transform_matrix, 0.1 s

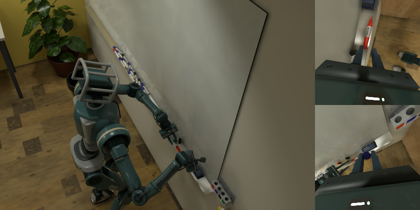R 430 -452 1012, 56 19 -81, -22 -91 -36, 23. L 462 -159 847, 28 -36 -89, -96 -3 -29, 25. Base. Camera -232 -1250 2519, 32 62 -72, 90 -44 2
right matrix: 0.799 -0.218 0.561 0.430 -0.378 -0.907 0.185 -0.452 0.469 -0.360 -0.807 1.012; gripper: 0.023
left matrix: -0.080 -0.958 0.276 0.462 -0.933 -0.025 -0.359 -0.159 0.350 -0.287 -0.892 0.847; gripper: 0.025
base: 0.000 0.000 0.000

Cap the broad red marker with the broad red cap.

right matrix: 0.761 -0.116 0.638 0.429 -0.225 -0.970 0.091 -0.520 0.609 -0.213 -0.764 1.035; gripper: 0.000
left matrix: -0.093 -0.957 0.276 0.468 -0.949 0.001 -0.315 -0.186 0.301 -0.292 -0.908 0.842
